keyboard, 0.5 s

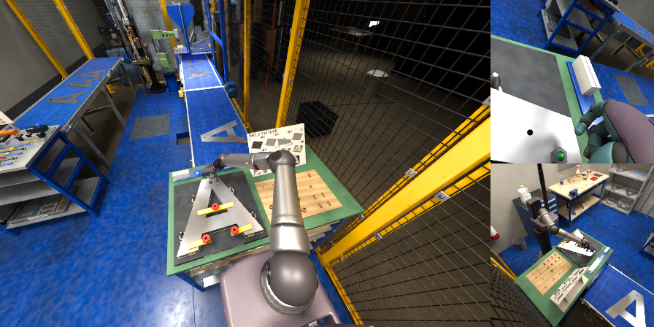R -218 819 639, 0 100 0, -93 0 37, 33, tips 16 15 111, 15 83 116, 6 43 71, -10 40 62, -21 40 56. Base. Camera 896, 0 72 69, 100 0 0

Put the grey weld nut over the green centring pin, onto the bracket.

> d10 r90 s32 z39 thumb 0 -19 5 index 1 14 2 middle 0 0 2 ring 0 0 1 little 0 0 2
